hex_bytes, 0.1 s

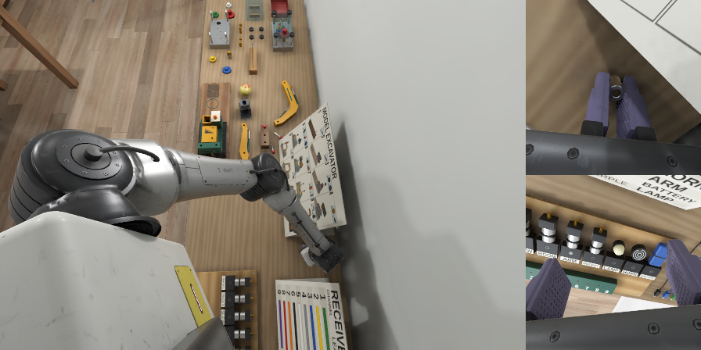R 30 727 -314, -1 100 -2, 50 -1 -86, 94. L 168 908 63, -13 97 20, 84 0 53, 12. Base. Head 61 69. Camera 937, 0 93 36, 100 0 0

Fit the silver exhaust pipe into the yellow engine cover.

80080080080080080000083E7B9795800800800FFF800800800800800
